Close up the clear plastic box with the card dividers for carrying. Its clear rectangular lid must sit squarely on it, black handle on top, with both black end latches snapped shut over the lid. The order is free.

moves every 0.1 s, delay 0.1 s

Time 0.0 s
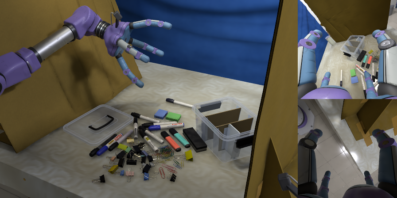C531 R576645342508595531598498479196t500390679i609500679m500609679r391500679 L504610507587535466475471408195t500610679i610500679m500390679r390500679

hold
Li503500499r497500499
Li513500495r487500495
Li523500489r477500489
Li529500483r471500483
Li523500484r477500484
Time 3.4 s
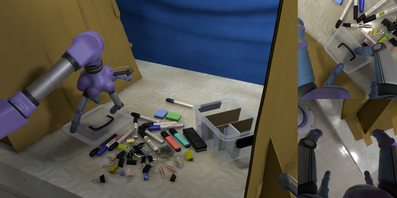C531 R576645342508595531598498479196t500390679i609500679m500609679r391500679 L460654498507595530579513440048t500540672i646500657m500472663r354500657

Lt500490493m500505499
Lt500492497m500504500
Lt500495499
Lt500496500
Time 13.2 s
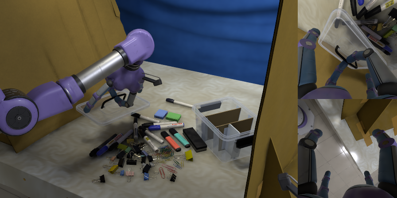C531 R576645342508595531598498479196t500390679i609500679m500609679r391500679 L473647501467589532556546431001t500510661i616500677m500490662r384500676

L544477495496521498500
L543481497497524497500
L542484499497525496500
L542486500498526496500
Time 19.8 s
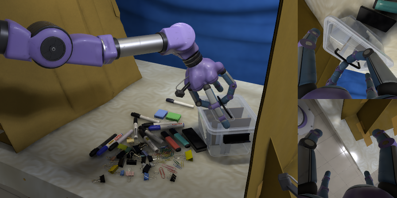C531 R576645342508595531598498479196t500390679i609500679m500609679r391500679 L561643482557582492419557511000t500510662i616500677m498490662r385500677

L499501504499506495500
L499501502499504497500m504521482
hold
L500500500
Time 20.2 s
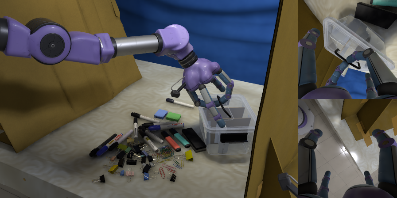C531 R576645342508595531598498479196t500390679i609500679m500609679r391500679 L561644483561578487424562516000t500510662i616500677m498490662r385500677

hold
L500500499500499500500t500490492m503516488
L502499499500494500500t500496497m501506496
L504497498500488500500t500501500m500499500
L506492497500485500500t500503500m500497500
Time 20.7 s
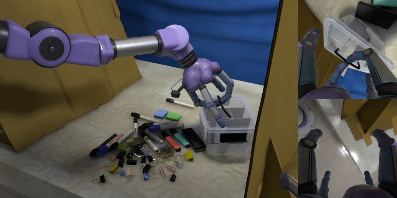C531 R576645342508595531598498479196t500390679i609500679m500609679r391500679 L561644483561578489423562513001t500510662i616500677m499490662r385500677

L505487497500486500500t500505499m500496499
L503481499501491500500t500517500i515500492m501483499r485500492
L500478500t500523503i520500489m501472508r480500489
L496474501t500529515i520500488m501466516r476500485
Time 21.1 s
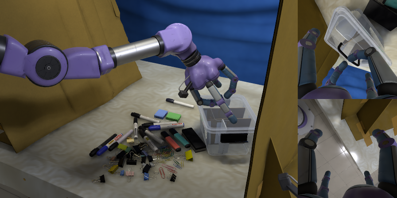C531 R576645342508595531598498479196t500390679i609500679m500609679r391500679 L563638482562578500422562499015t500518662i618500676m499484662r382500676

L493473501499500500500t500537516i516500489m501465514r484500489
L490475499497500498500t500540512i511500491m501462509r490500491
L488479495495499496500t500535503i508500494m500461503r494500495
L484489486490498491500t500534500i503500497m500460501
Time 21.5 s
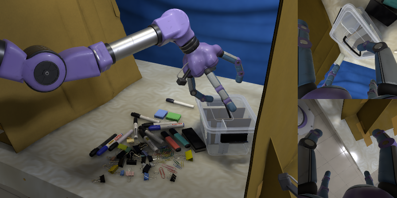C531 R576645342508595531598498479196t500390679i609500679m500609679r391500679 L561627483563578500422563498101t500562679i642500661m500441678r357500661

L480497477485497487500t500535500i504500496m500464500r495500496
L477502473482497485500i502500498m500475499r498500498
L477501472481497484500m500487499r499500499
L478502473482498483500t500506499
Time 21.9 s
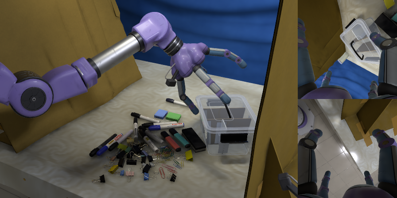C531 R576645342508595531598498479196t500390679i609500679m500609679r391500679 L553624474575565490434573482191t500606680i646500658m500394679r355500658

L480503475484499483500
L482506479488499483500t500501500
L485509482492500482500
L487513485496502480500
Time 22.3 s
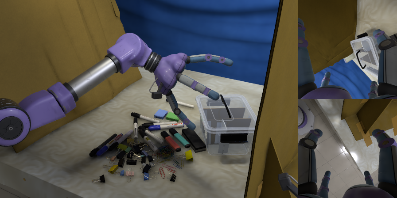C531 R576645342508595531598498479196t500390679i609500679m500609679r391500679 L545624463588543481453580463195t500611679i646500658m500390679r354500658

L489516489500503478500
L491519493505501478500
L493520496508500479500
L495520497510498479500
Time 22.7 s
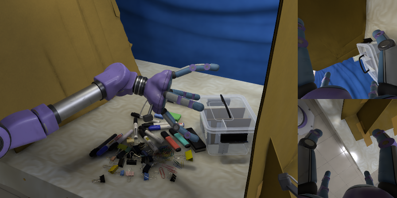C531 R576645342508595531598498479196t500390679i609500679m500609679r391500679 L540629458596516478477591464195t500610679i646500658m500390679r354500658

L496520498510496480500
L496519498509495482500
L497516499508495485500
L498512500506496489500
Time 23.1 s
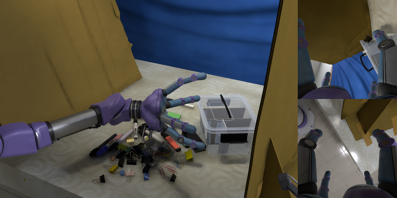C531 R576645342508595531598498479196t500390679i609500679m500609679r391500679 L539636457598491483505597478195t500610679i646500658m500390679r354500658

L499506500504498495500
L500502500
L500500500500500500500
hold
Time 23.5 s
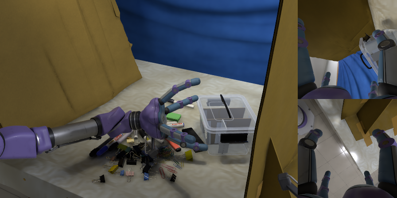C531 R576645342508595531598498479196t500390679i609500679m500609679r391500679 L538638457597482485516598485195t500610679i646500658m500390679r354500658

hold
L505501501499499500500
L510502502499498499500
L514502503499497499500
L516502504499497499500
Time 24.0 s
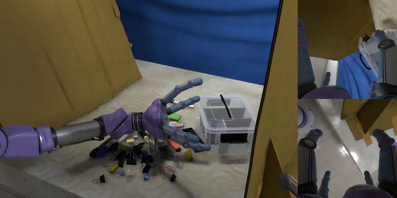C531 R576645342508595531598498479196t500390679i609500679m500609679r391500679 L541639458597481487517597484195t500610679i646500658m500390679r354500658

L517501504499498499500
L517501504500498500500
L515500503
L513500502
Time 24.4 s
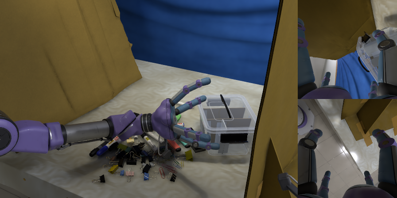C531 R576645342508595531598498479196t500390679i609500679m500609679r391500679 L548639459597479490519597484195t500610679i646500658m500390679r354500658

L511500502
L508499502
L504495502
L501492500
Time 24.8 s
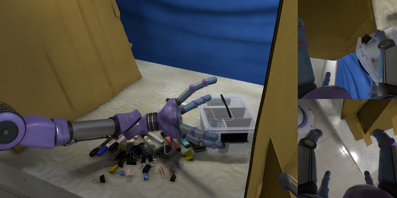C531 R576645342508595531598498479196t500390679i609500679m500609679r391500679 L552639460597480491519597484195t500610679i646500658m500390679r354500658

L500493498499500499500
L499497496497500498500t500499500
L498499496496500497500t500498500
L498499496496501497500
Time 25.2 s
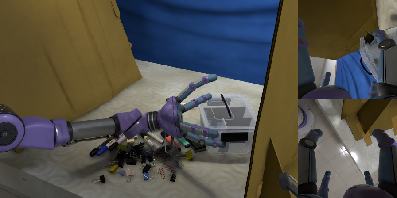C531 R576645342508595531598498479196t500390679i609500679m500609679r391500679 L552637459597478491520596481195t500611679i646500658m500390679r354500658

L498497497496501497500t500498500
L498495498496501497500
L498495498495501497500t500498501
L498494500495501497500t500498501
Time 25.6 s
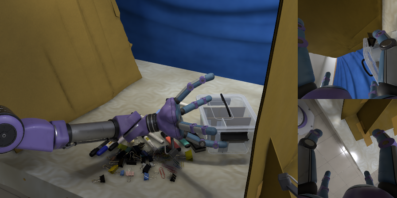C531 R576645342508595531598498479196t500390679i609500679m500609679r391500679 L551635458596473491524594475195t500610678i646500658m500390679r354500658

L498494502495501497500
L497493503495500497500
L497493505495500496500
L498493506495500496500
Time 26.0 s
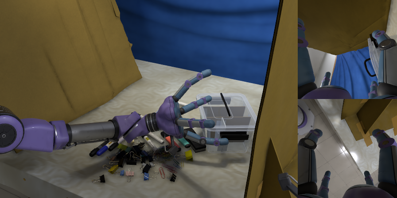C531 R576645342508595531598498479196t500390679i609500679m500609679r391500679 L550632459595469493527591467195t500609679i646500658m500390679r354500658

L498494509495500497500
L498496508496501497500
L498497507497501497500
L499498506497500498500
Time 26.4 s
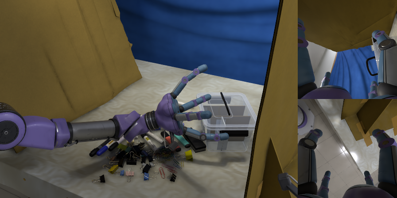C531 R576645342508595531598498479196t500390679i609500679m500609679r391500679 L549630462593464494531587461195t500609679i646500658m500390679r354500658

L499499503
hold
Lt500501500
hold
